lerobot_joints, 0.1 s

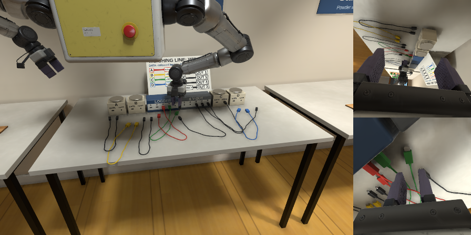R joints 53 46 -102 119 47 -72 97, 323 -183 820, 0 0 -100, -25 -97 0, 25. L joints 39 111 -76 139 104 -38 -66, 223 384 1029, 8 -46 -88, 99 17 0, 94. Torso joints 431. Base. Camera -706 -210 1270, 88 3 -47, 2 -100 -2
{"right_j1.pos": 53.1, "right_j2.pos": 45.7, "right_j3.pos": -101.6, "right_j4.pos": 118.7, "right_j5.pos": 47.3, "right_j6.pos": -72.1, "right_j7.pos": 97.0, "right_grip.pos": 26, "left_j1.pos": 38.8, "left_j2.pos": 110.9, "left_j3.pos": -76.0, "left_j4.pos": 139.5, "left_j5.pos": 104.5, "left_j6.pos": -38.4, "left_j7.pos": -66.1, "left_grip.pos": 100, "t1.pos": 430.7, "forward.pos": 0.0, "left.pos": 0.0, "turn_left.pos": 0.0}

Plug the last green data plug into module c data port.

{"right_j1.pos": 50.6, "right_j2.pos": 44.0, "right_j3.pos": -101.3, "right_j4.pos": 115.9, "right_j5.pos": 45.4, "right_j6.pos": -71.2, "right_j7.pos": 100.1, "right_grip.pos": 26, "left_j1.pos": 38.8, "left_j2.pos": 110.9, "left_j3.pos": -76.0, "left_j4.pos": 139.5, "left_j5.pos": 104.5, "left_j6.pos": -38.4, "left_j7.pos": -66.1, "left_grip.pos": 100, "t1.pos": 430.8, "forward.pos": 0.0, "left.pos": 0.0, "turn_left.pos": 0.0}
